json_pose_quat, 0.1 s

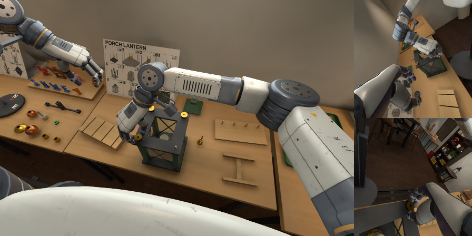R 332 208 988, 0 0 -100, -77 64 0, 16, tips 15 30 124, 24 63 126, 6 59 125, -10 43 56, -22 41 51. L 425 394 1107, 0 0 -100, -25 97 0, 44, tips 15 -17 124, 24 -77 125, 6 -76 125, -10 -40 66, -21 -39 59. Base. Head 14 55. Camera 120 17 1455, 56 14 -82, 24 -97 0
{"right": {"position": [0.332, 0.208, 0.988], "rotation": [0.001, -0.424, 0.906, 0.001], "gripper": 0.016, "thumb": [0.015, 0.030, 0.124], "index": [0.024, 0.063, 0.126], "middle": [0.006, 0.059, 0.125], "ring": [-0.010, 0.043, 0.056], "little": [-0.022, 0.041, 0.051]}, "left": {"position": [0.425, 0.394, 1.107], "rotation": [0.000, 0.125, -0.992, -0.001], "gripper": 0.044, "thumb": [0.015, -0.017, 0.124], "index": [0.024, -0.077, 0.125], "middle": [0.006, -0.076, 0.125], "ring": [-0.010, -0.040, 0.066], "little": [-0.021, -0.039, 0.059]}, "base": [0.000, 0.000, 0.000], "head": [0.240, 0.961]}

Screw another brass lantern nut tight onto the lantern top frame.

{"right": {"position": [0.333, 0.207, 0.987], "rotation": [0.000, -0.344, 0.939, -0.003], "gripper": 0.002, "thumb": [0.016, 0.037, 0.122], "index": [0.023, 0.058, 0.124], "middle": [0.006, 0.057, 0.124], "ring": [-0.011, 0.043, 0.056], "little": [-0.021, 0.041, 0.051]}, "left": {"ring": [-0.010, -0.040, 0.065], "little": [-0.021, -0.040, 0.059]}}
